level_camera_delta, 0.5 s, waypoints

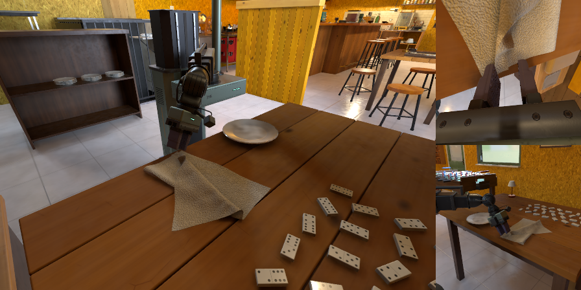R -120 322 552, -29 86 -42, -48 -51 -71, 28. Camera 359, 0 50 86, 100 -1 0

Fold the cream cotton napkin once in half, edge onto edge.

R511480459473500496511
